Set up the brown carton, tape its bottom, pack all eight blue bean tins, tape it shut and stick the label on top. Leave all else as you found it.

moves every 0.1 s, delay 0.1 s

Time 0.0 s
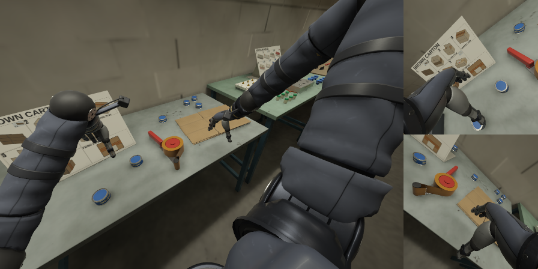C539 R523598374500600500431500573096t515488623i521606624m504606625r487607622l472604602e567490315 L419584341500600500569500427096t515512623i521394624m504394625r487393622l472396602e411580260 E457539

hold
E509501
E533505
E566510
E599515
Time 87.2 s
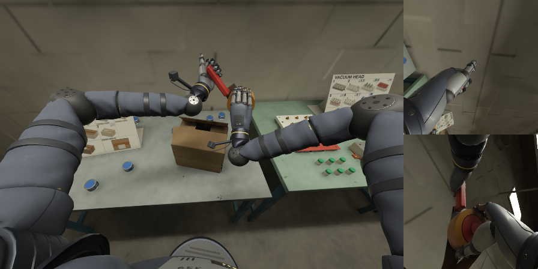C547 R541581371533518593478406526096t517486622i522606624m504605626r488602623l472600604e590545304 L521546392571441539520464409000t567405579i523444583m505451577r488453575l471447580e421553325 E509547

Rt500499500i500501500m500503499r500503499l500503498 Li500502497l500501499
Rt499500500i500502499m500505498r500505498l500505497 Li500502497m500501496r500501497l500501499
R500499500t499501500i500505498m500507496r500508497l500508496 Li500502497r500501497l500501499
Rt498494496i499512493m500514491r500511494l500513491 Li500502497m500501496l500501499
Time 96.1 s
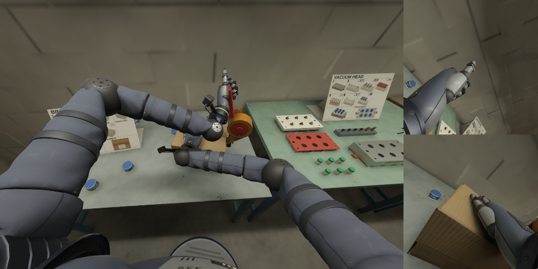C547 R489643366506594535516465592030t557603574i527643597m504654602r482644598l460623585e559595301 L541559374586467540542499409000t567405579i522450578m505457572r488459570l471454574e440547329 E509547

Rt498500501r501494507 L498486503
L496489503
Ri500495505m501489511r501494506 L495493503
Rr501491508 L492496504r500500496
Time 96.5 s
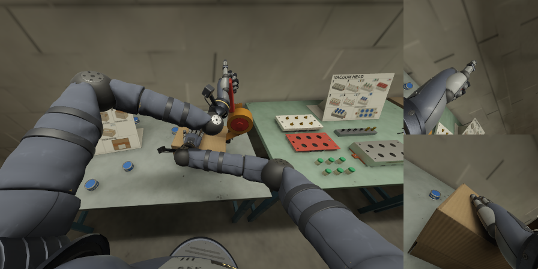C547 R489643366506594535516465592030t556604574i527643598m504653602r482645598l460623585e559595301 L540553374586468540542499409000t567405579i522450578m505457572r488459570l471454573e438543329 E509547

Rt498500501i500496505r501492508 L489499505
Rr501494506 L487501505
L485502505i500501497
Ri500495505r501494506 L482503506l500501498
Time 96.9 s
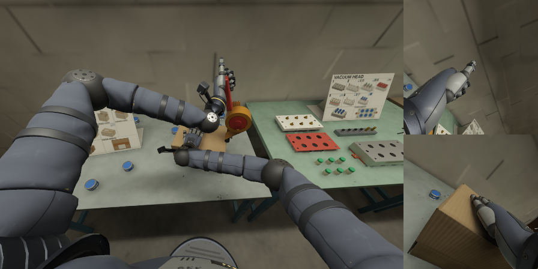C547 R489643366506594535516465592030t554604575i527643597m504654601r482645598l460623585e559595301 L535552375586467540542499409000t567405579i522450578m505457572r488460570l471454573e433543328 E509547

Rt501500499i500494506m501488512 L481503506m500499495
L481502507
Ri500496504 L483502506e486498496
L489502504e491497497
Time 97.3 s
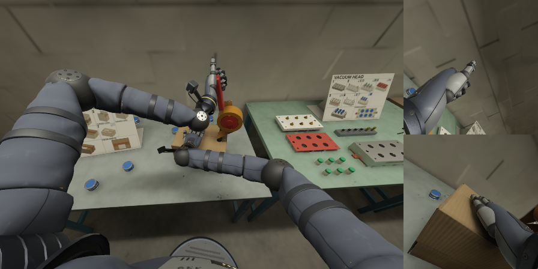C547 R490643366506594535516465592030t555604574i527643597m504654601r482644598l460623585e559595301 L528552377586469540542499409000t567405579i522450578m505457572r488460570l471455573e426542326 E509547

Rr501495506 L495502503e498499499
hold
Rr501494506
R501509500m501487513 Lm500499495
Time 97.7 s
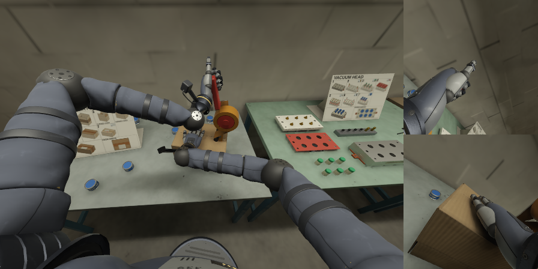C547 R490643366506594535516465592030t555604574i527644597m504654601r482645598l460623585e559595301 L526552377586469540542500409000t567405579i522450578m505457572r488460570l471455573e425541326 E509547

R501501503 L497502505
R503490505493499501500m502487513 L495502508
R508483498492495501500r501496504 L492502510
R514479486491491500500i500501499m501489509r500501499 L491502508
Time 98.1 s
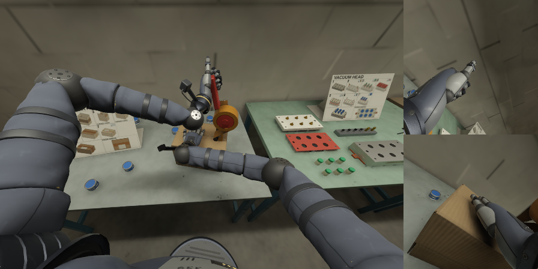C547 R490641367506594532516467593027t555604574i527640600m505650606r483641602l460623585e560594301 L525552378586469540542499409000t567405579i522450578m505457572r488460570l471455573e424541325 E509547

R519481471490488500500i500503496r500505495e540489501 L491502504501500501500
R521485461489486500500i500504496m499503497r499505495e545490497 L491502502
R522488457489484500500m499509492e544491494 L491502502
R521489457490484500500m499511490 L490502502
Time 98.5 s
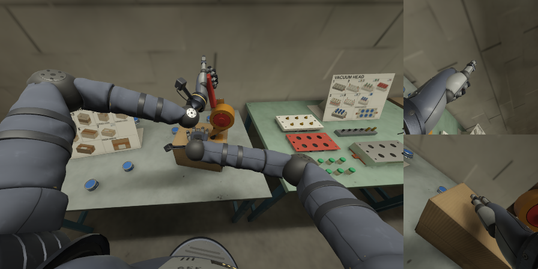C547 R497633355501598520500480598023t555604574i527642598m506640614r483644599l460623585e575590301 L521553380586469540542499409000t567405579i522450578m505457572r488460570l471455573e421541324 E509547

R518491461491485499500m499509491 L488502503
R515493467492488499500 L486502503
R509497480495493500500 L481502504500500499500
R504502493497497500500 L475502505500500498500
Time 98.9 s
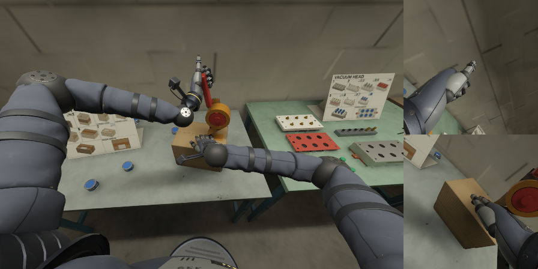C547 R505630338499600508479492597030t555604574i527644597m504652603r482645598l460623585e591588297 L516552381586469540542500409000t567405579i522450578m505457572r488460570l471455573e416541322 E509547

R501505499 L472503506500500498500e478503490
R500506500 L471503506500500498500e478502489
R500508500 L471503506499501498500e478503488
R500511500 L471503506499501497500e480504488
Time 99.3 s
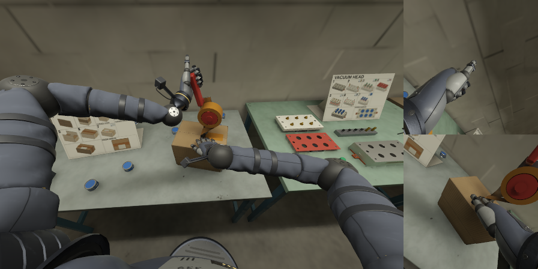C547 R506631335499600505476495597030t555604574i527644597m504653602r482645598l460623585e593588296 L506552384585466540542498409000t567405579i522450578m505457572r488460570l471455573e408542318 E509547

R500512500 L471504506500500496500e480506488
R499512501 L470504506500500496500e482506488
R500512501 L470504506499500496500i500501497
R500513500 L470504506499500496500
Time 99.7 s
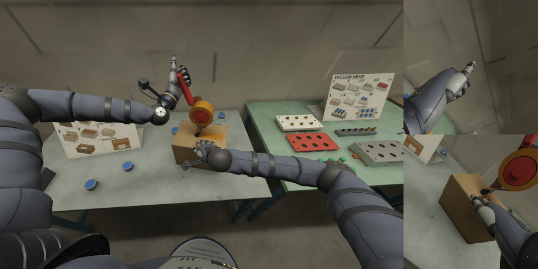C547 R506635336498600506476494597031t555604574i527644597m504654601r482645598l460623585e592590295 L493552386583461540541494409000t567405579i522450577m505457572r488460570l471455573e400544313 E509547

R500513500i500500499e500501499 L470505507499500496500
R500513500i500499501m502497504 L471506507499500495500
Rm502495507r501498503 L472506508499500495500
R500510500m502493508r501497504 L472507508498500495500
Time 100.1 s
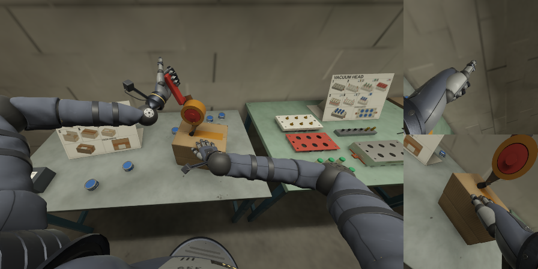C547 R505638336498600509477491597033t555604574i526646594m503658596r482647595l460623585e593591295 L481553389579455541541490409000t567405579i522450577m505457572r488460570l471455573e393547309 E509547

Ri501496504m503494507 L472507508498500495500
Ri501496505m503492510r501495505 L472507507499500495500
Ri501496505m503491511r501495505 L472506507499500495500m500499495
Rm503490512 L475506507499500495500e493502492
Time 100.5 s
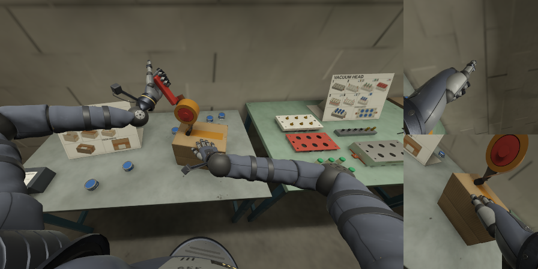C547 R505638337497599510477489597033t555604574i527645594m503658596r482647595l460623585e593591294 L469555391575449542540484410000t567405579i522450577m505457572r488460570l471455573e388550304 E509547

Ri500495505m503491511 L484504505499500497500
Ri500495505m503490511r501496505
Rm504490512
Ri501495505m504489512r501496505 L500501502i500501497
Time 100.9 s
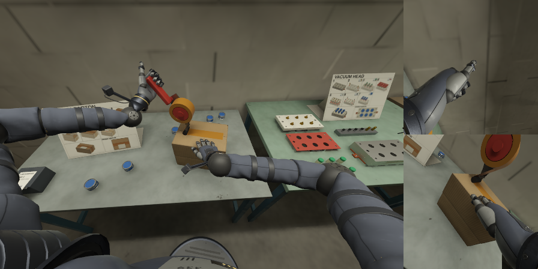C547 R505637337497599511477489597032t555604574i527644596m503657598r482646596l460623585e593591294 L462555392572445543539480410000t567405579i522450577m505458571r488460570l471455573e385550301 E509547

Ri500495506m504488513r501495505 L498502502
Ri500495506m503489512r501495505 L490504503500500499500
Ri500496505m503488512r501496505 L481507505499500496500
Rm503488513r501495505 L476509506499500495500
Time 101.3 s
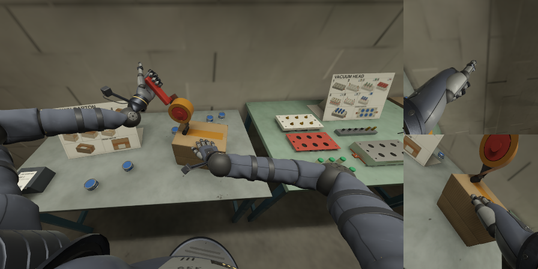C547 R505637337497599511477488597031t555604574i527643597m504655599r483645597l460623585e593591295 L458556393570443543538478410000t567405579i522450577m505458571r488460570l471456573e384551300 E509547

R500511498493499498500m503487513r501496505 L475509506499500496500
Rm503487513 L477509505499500496500
L478509505499500496500
Rm503487513 L479509506499500496500
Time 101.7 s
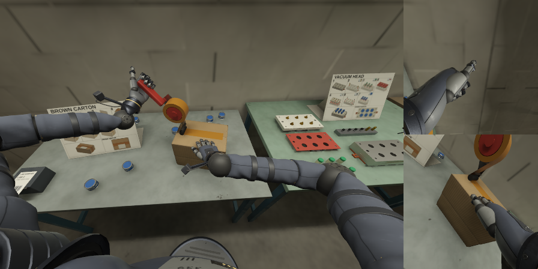C547 R505637337497599512477488597030t555604574i527643598m504655600r483644598l460623585e593591295 L449559394565438544536474410000t567405579i522450577m505458571r488460570l471456573e382553298 E509547

Ri499497503r500497503 L480508506499500496500e498501497
Ri499498503m503486513 L480508506499500497500e498500497
Ri499498502 L481508506499500497500l500501498e498501497
Rm503486514r500498502 L481509506499500497500
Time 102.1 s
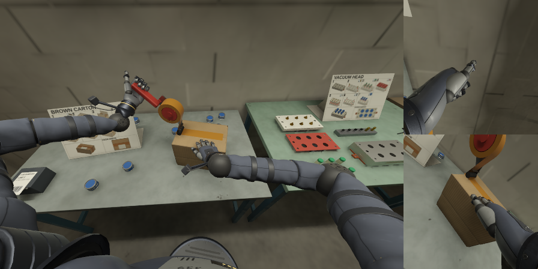C547 R505637337497599512477488597030t555604574i527643598m504654600r483644598l460623585e593591294 L440562396560434545534470411000t566405579i522450577m505458571r488460570l471456573e381554296 E509547

Ri499498502 L481508506499500496500r500499496
Ri500499501m503486514 L482508506499500497500
Ri500499500 L483508505499500497500i500501497
Ri500499500m504485514 L485507505500500497500
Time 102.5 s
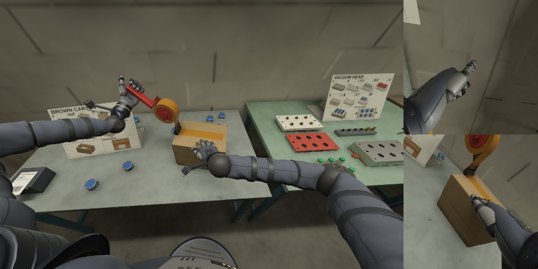C547 R505637337497599512477487596030t555604574i527642599m504654601r482644599l460623585e593592294 L432565398556431546532466411000t566405579i522450577m505458571r488460569l471456572e380556295 E509547

Ri500499499r500499501 L486507505500500498500
Ri500499499 L488507505499500498500
R501512498i500500498 L488505504499500497500r500500496l500501498
Ri500500498 L489504504499500496500i500501496
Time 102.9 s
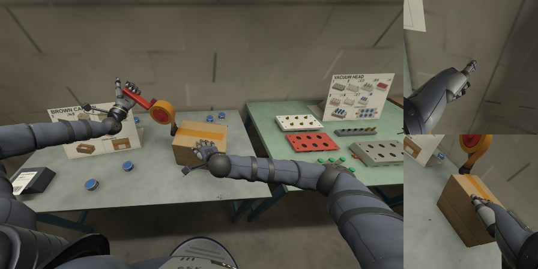C547 R505637337497599512477487596029t555604574i527642599m504654601r482644599l460623585e593591294 L427568399553429546530465411000t567405579i522451577m505458571r488460569l471456572e380557294 E509547

Ri500501496r501500500 L489505504499500496500
Ri500502495 L492506504499500496500m501499495
Ri500501495m504484515 L496507503
Ri500501498 L501507502
